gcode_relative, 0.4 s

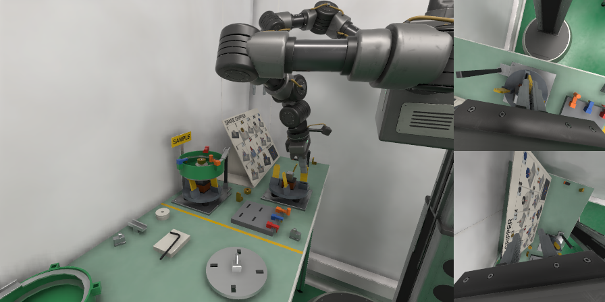R 600 -169 362, 0 0 -100, -87 -50 0, 36. L 319 66 130, -19 -26 -95, -8 97 -25, 5. Base. Camera 184 844 442, 47 -82 -32, -86 -50 1

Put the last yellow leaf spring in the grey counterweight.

T2 G91 G1 X0.8 Y-4.2 Z0.7 A-0.3 B-0.4 C-1.1 S0.0
